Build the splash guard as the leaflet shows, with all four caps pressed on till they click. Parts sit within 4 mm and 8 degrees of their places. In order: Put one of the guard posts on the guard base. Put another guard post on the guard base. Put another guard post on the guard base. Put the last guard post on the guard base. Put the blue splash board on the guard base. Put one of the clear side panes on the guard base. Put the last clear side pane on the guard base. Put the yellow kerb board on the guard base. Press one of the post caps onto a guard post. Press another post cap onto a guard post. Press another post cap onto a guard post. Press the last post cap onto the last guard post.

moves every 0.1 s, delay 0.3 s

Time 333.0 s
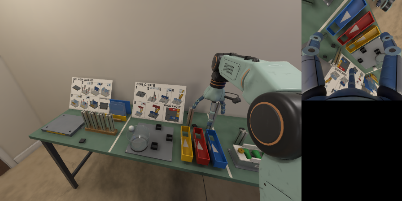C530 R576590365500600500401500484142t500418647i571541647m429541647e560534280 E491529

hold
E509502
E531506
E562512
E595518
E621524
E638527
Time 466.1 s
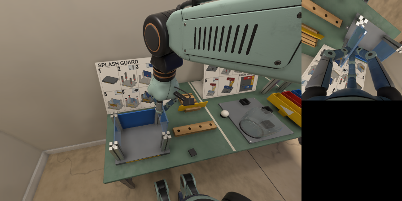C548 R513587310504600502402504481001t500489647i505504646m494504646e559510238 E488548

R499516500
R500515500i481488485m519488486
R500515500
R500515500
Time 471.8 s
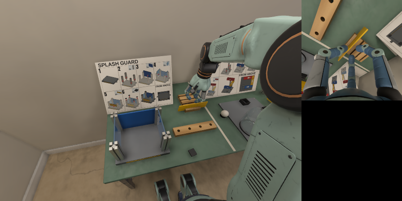C548 R564617353500600500470500595024t500480647i518510647m483510647e554520274 E488548

R502516502
R500510500500500500500
R500505499
R500502499
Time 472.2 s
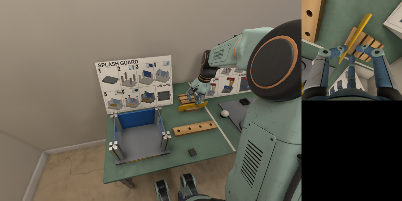C548 R567627356500600500480499598024t500480647i518510647m483510647e555523280 E488548

hold
hold
hold
hold
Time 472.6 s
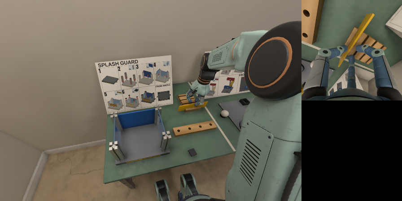C548 R567628356500600500480500598024t500480647i518510647m483510647e555523281 E488548

R499503500
R499506500
R499509500
R500511500
R500510500
R500507500
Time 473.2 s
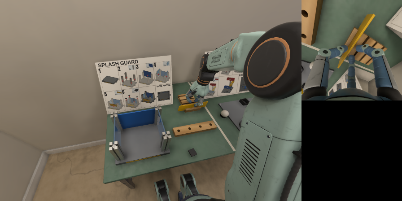C548 R567630356500600500480500598024t500480647i518510647m483510647e555524281 E488548

hold
hold
hold
Rt500506500i496497500m505498500
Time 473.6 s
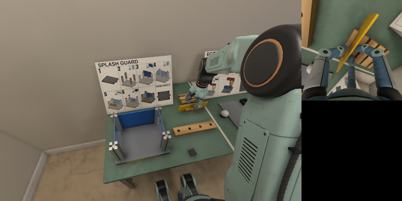C548 R567633356500600500480500598024t500480647i518510647m483510647e555525283 E488548

hold
Rt500506500i496497500m505497500
Rt500506500i495497500m505497500
Rt500506500i495498500m505497500
Rt500506500i495497500m505497500
Rt500500499i495497499m500499499
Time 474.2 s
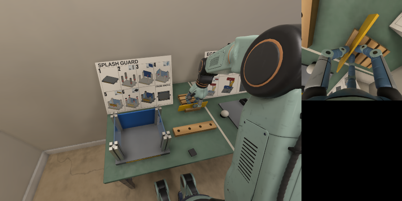C548 R567633356500600500480500598013t500486647i514508647m488507647e555525283 E488548

Ri494496499
R500501500i494496499
Rt500505498i496497498m504497498
Rt500513494i490493492m513493493
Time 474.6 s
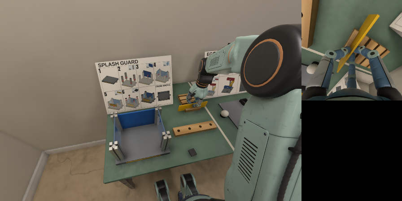C548 R567633356500600500480500598008t500488648i510506648m490507647e555525283 E488548

Rt500518491i484489487m519489488
Rt500519490i482487485m519488487
Rt500518490m517488488
hold
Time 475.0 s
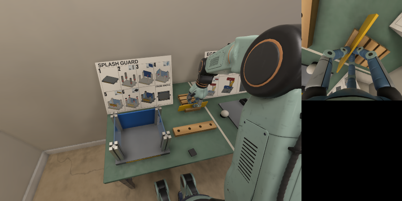C548 R567634356500600500480500598002t500489647i506505646m493505645e555525283 E488548

Ri483486486m516487488
hold
R500496500
R500490500
R500482500
R500474500
R499470498i484485486m515486488
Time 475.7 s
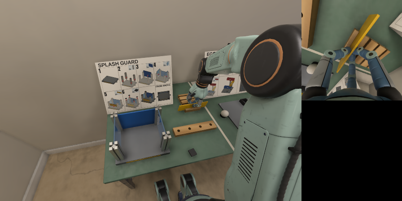C548 R567632356500600500480500598001t500490646i506505646m494505645e555524282 E488548

R496470493i481488486m518488487
R493473489
R491476486
R489477485499501500500
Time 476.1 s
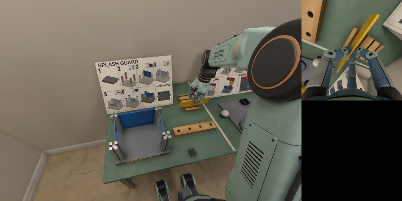C548 R566621355500600500480500598001t500489647i506505646m494505645e554521276 E488548

R488477484
R488477483499500500500
R488477482
R488477482499500500500
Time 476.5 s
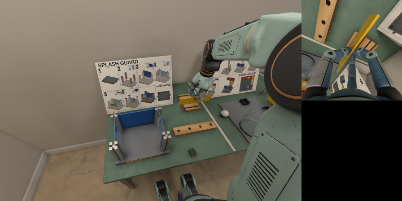C548 R562610349500600500481500598001t500490646i505505646m494505645e553517267 E488548

R488477482
R488476482499500500500
R488477482
R488479483498500500500
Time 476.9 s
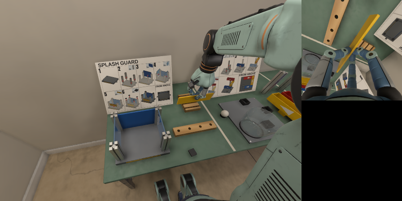C548 R557600341500600500481500598001t500490646i505505646m494505645e551513257 E488548

R486480483
R483485483i482487485
R479492483
R476497483
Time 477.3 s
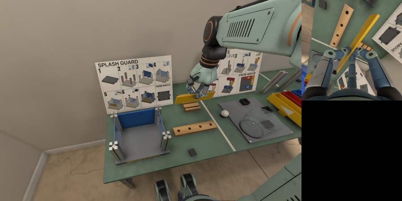C548 R551591333501600498481502598001t500490646i505505646m494505645e551511248 E488548

R475499483
R474500482
R475500481
R475500481
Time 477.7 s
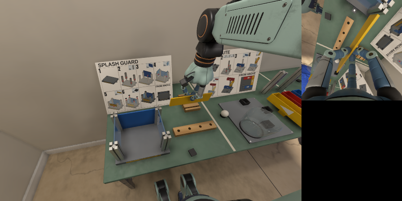C548 R542587326501600498481502598001t500490646i505505646m494505645e552510241 E488548

R475500481
R476501482
R476500481
R476500481
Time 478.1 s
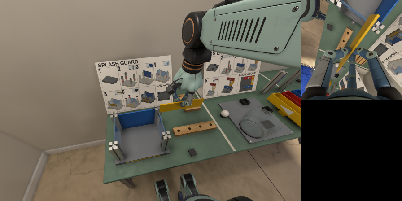C548 R531587318501600498481502598001t500490646i505505646m494505645e555510236 E488548

R476501482
R475501482
R475501481
R475500480
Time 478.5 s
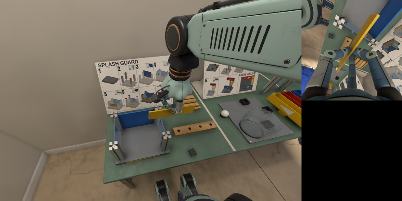C548 R520588309501600498481502598001t500490646i505505646m494505645e559510234 E488548

R476500481
R475501481
R474501481
R475502482
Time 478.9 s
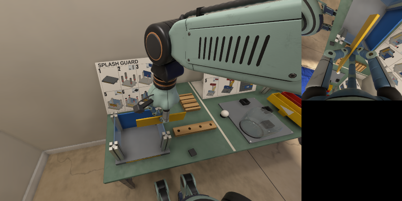C548 R509588301501600498481502598001t500490646i505505646m494505645e562510236 E488548

R477504483
R482506487
R488507491
R494507495
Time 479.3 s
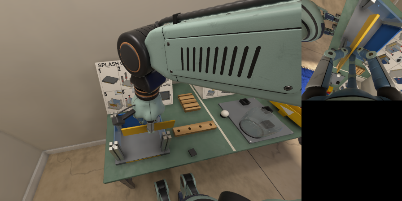C548 R498589293501600498481502598001t500490646i505505646m494505645e563510240 E488548

R497504497
R498502499
R499501500
hold
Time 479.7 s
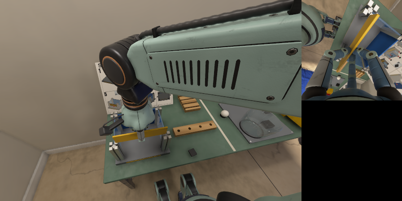C548 R493592289501600498481502598001t500490646i505505646m494505645e562510241 E488548

hold
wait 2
R500502499
R500504499499500499500
R499503499
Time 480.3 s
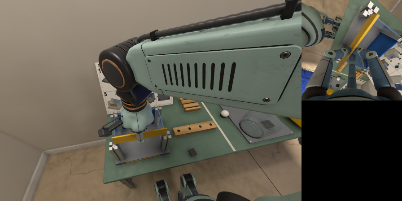C548 R493592289500600498481502598001t500490646i505505646m494505645e562510241 E488548

R499502500
hold
hold
hold
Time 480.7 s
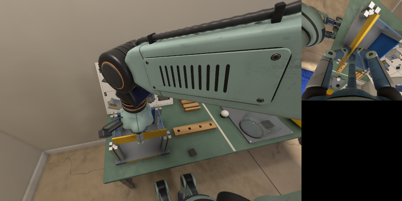C548 R493593289501600497481503598001t500490646i505505646m494505645e561510242 E488548

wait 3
R500500500500499500500
R500501500
R500502500
R500503500
R500503499
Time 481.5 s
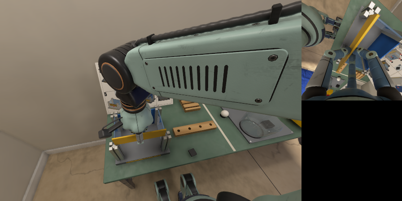C548 R493594289501600497480503598001t500490646i505505646m494505645e561510242 E488548

R500503499
R500503500
R500502500
R500501500
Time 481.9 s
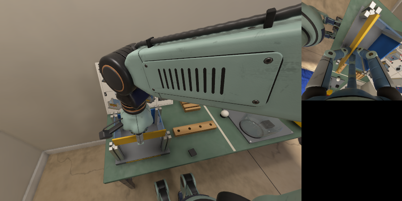C548 R493595288501600497480503598001t500490646i505505646m494505645e561510242 E488548

hold
hold
hold
R500501500500500499500
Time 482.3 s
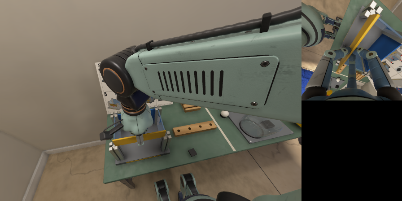C548 R493596288501600497480503598001t500490646i505505646m494505645e561510242 E488548

R500501500500500498500
R500501501500500498500
hold
hold
hold
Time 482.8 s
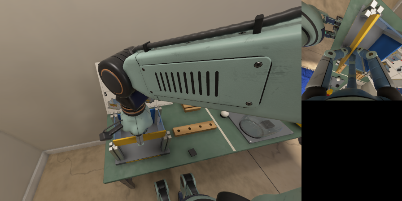C548 R493596289503600497480504598001t500490646i505505646m494505645e560510243 E488548

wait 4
R499500499500500501500
R499501499
R500502500
R500503500
R500503500
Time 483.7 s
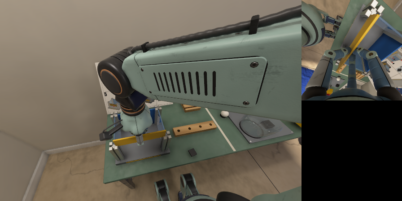C548 R493596289503600497480504598001t500490646i505505646m494505645e560510243 E488548

R500503500
R500503500
R500503500
R500503500
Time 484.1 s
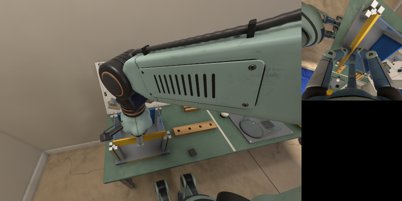C548 R493598289503600497480504598001t500490646i505505646m494505645e559510243 E488548

hold
hold
hold
R500503500
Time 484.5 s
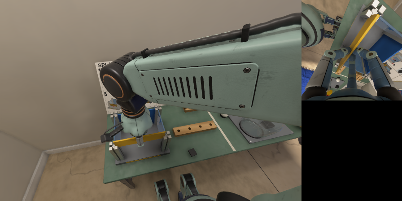C548 R493599289503600497480504598001t500490646i505505646m494505645e559510243 E488548

R500507500
R500511500
R500513500
R500515500
R500515500
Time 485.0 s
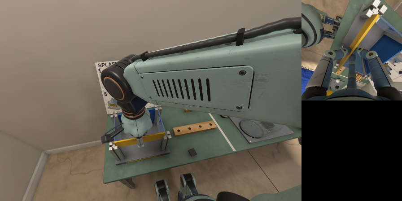C548 R493601289503600497480504598001t500490646i505505646m494505645e558510244 E488548

R500514500
R500515500
R500515500
R500515500
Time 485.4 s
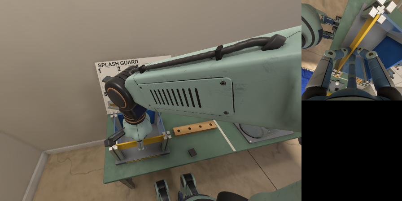C548 R492607289503600497480504598001t500490646i505505646m494505645e556511245 E488548

R500515500
R500515500
R500515500
R500515500
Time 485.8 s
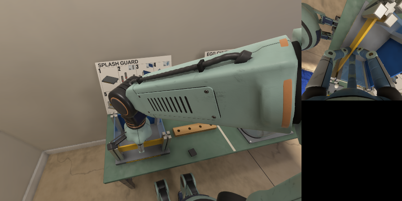C548 R493614289503600497480504598001t500490646i505505646m494505645e554511247 E488548

R500515500
R500515500
R500515499
R500514499
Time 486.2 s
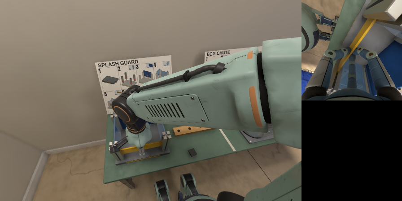C548 R492621289503600497480504598001t500490646i505505646m494505645e550511250 E488548

R500511499
R500507500
R501504500
R501502500
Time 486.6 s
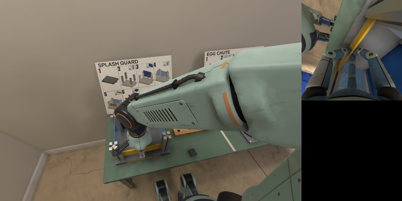C548 R492628289503600497480504598001t500490646i505505646m494505645e548512252 E488548

hold
hold
hold
Rt500509496i490493494m509494494
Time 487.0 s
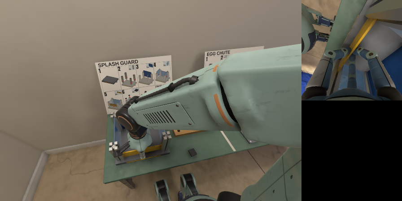C548 R493629289503600497480504598001t500490646i505505646m494505645e547512252 E488548

Rt500499500i499500500m501500500
Rt500498500i502501500m498501500
Rt500496500i503502500m497502500
Rt500491499i509504499m492504500
Ri510504500m490504501
Rt500495500
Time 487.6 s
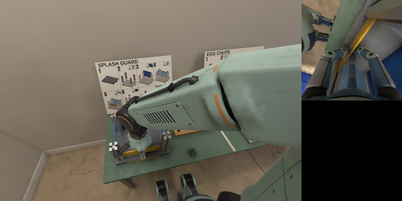C548 R493629289503600497480504598005t500487647i507507646m493507646e547512252 E488548

Rt500499500m495501501
hold
Ri501500500
hold
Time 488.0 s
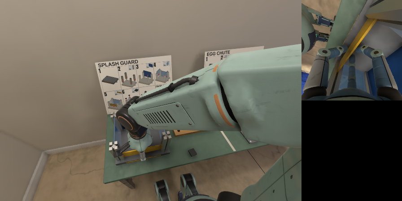C548 R493629289503600497480504598024t500479646i516510646m484510646e547512252 E488548

hold
R499493500
R499485500
R500476500
R500469500
